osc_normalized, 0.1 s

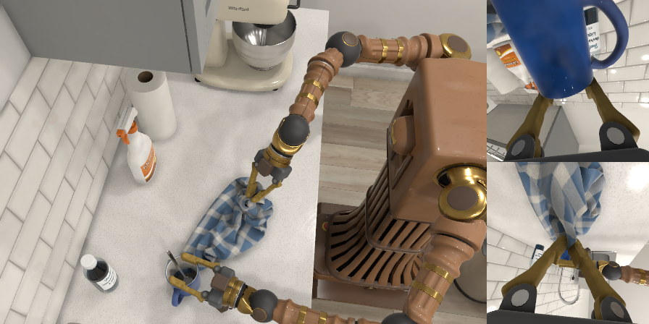R 526 226 120, 37 47 -80, -78 62 0, 3. L 670 440 107, 96 -27 -1, 27 96 1, 44. Camera 487 723 1118, 7 -51 -86, -99 -14 0

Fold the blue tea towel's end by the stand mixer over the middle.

[0.000, 0.007, -0.002, 0.000, 0.000, 0.000, 0.88, 0.000, 0.000, 0.000, 0.000, 0.000, 0.000, 0.08]
